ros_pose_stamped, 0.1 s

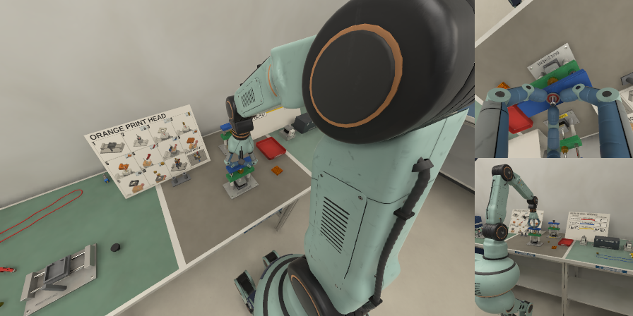R 389 -54 161, 1 -1 -100, 87 49 0, 23, tips 0 -20 131, 17 9 131, -17 9 131. Base. Head -31 48. Camera 41 169 652, 57 -34 -74, -52 -86 0
pose: {position: {x: 0.3890, y: -0.0543, z: 0.1613}, orientation: {x: 0.503, y: 0.864, z: -0.002, w: 0.006}}
gripper: {position: 0.0233}
thumb: {thumb_x: 0.0000, thumb_y: -0.0204, thumb_z: 0.1312}
index: {index_x: 0.0170, index_y: 0.0089, index_z: 0.1311}
middle: {middle_x: -0.0171, middle_y: 0.0091, middle_z: 0.1311}
base: {forward: 0.0000, left: 0.0000, turn_left: 0.000}
head: {pan: -0.541, tilt: 0.838}

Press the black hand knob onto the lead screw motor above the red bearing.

pose: {position: {x: 0.3888, y: -0.0543, z: 0.1613}, orientation: {x: 0.503, y: 0.864, z: -0.002, w: 0.006}}
gripper: {position: 0.0236}
thumb: {thumb_x: 0.0000, thumb_y: -0.0203, thumb_z: 0.1312}
index: {index_x: 0.0171, index_y: 0.0091, index_z: 0.1310}
middle: {middle_x: -0.0172, middle_y: 0.0093, middle_z: 0.1311}
base: {forward: -0.0001, left: -0.0001, turn_left: 0.000}
